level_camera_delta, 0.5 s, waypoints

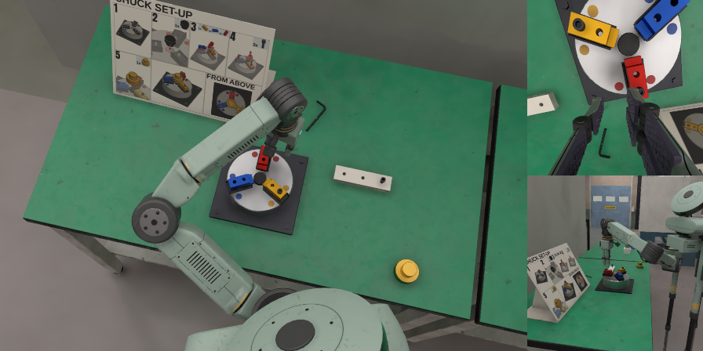R 59 1268 538, 0 100 0, -90 0 43, 29. Base. Camera 2256, 1 94 34, 100 -1 0

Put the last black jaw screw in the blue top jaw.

R610508480500388500500 B500500500
